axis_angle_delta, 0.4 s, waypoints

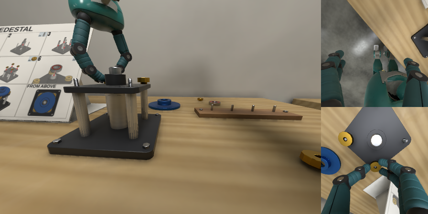R 426 -128 109, 0 0 -100, -8 100 0, 17, tips 0 -17 145, 12 16 146, -12 17 146. L 331 149 178, 0 0 -100, 0 -100 0, 126, tips 0 75 145, 12 -74 147, -12 -74 147. Base. Camera 170 -60 101, 74 -62 -26, -65 -76 0

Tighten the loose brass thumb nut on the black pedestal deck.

right position: 0.0 0.1 1.0; rotation: 0.00 0.00 1.00 40.4; gripper: 2.4; thumb: 0.0 -0.5 0.0; index: 0.0 0.4 0.0; middle: 0.0 0.3 0.0
left position: 0.0 0.0 0.0
base: 0.0 0.0 0.0
